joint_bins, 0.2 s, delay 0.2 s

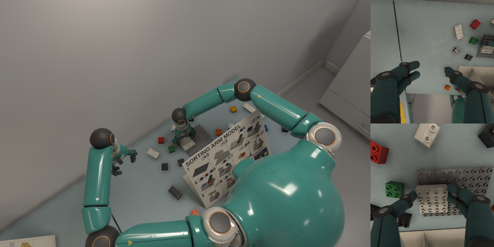R joints 110 19 -100 68 -75 67 -20, 509 59 835, 0 0 -100, -5 -100 0, 57, tips 0 -38 145, 12 36 146, -12 36 146. L joints 101 89 -68 99 -74 99 -55, 463 365 1064, 0 0 -100, -1 -100 0, 49, tips 0 34 145, 12 -32 146, -12 -32 146. Torso joints 451. Base. Camera 4 304 1932, 46 -24 -86, -59 -80 -9

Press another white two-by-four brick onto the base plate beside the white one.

126 127 127 127 127 127 128 86 128 128 128 128 128 128 128 128 128 128 128 128 128 128 128 128 100 128 128 128 128 128 128 128 128 128 128 128 128 128
